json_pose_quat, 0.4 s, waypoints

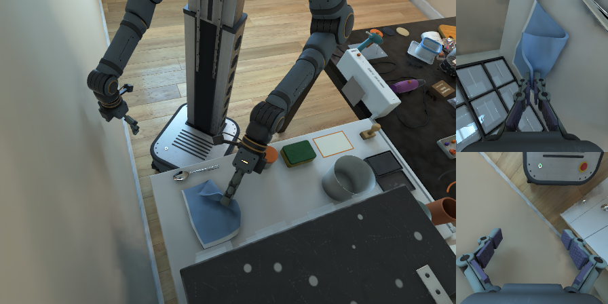R 314 -154 654, 0 0 -100, 0 100 0, 106. L 448 322 847, 71 -2 -70, -70 3 -71, 4. Camera 655 334 1450, -48 -10 -87, -42 90 13
{"right": {"position": [0.314, -0.154, 0.654], "rotation": [0.001, 0.000, -1.000, 0.001], "gripper": 0.106}, "left": {"position": [0.448, 0.322, 0.847], "rotation": [0.271, -0.641, 0.663, -0.277], "gripper": 0.004}}

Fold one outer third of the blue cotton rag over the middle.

{"right": {"rotation": [0.000, 0.000, -1.000, 0.000]}, "left": {"position": [0.449, 0.327, 0.852], "rotation": [0.284, -0.589, 0.717, -0.242], "gripper": 0.005}}
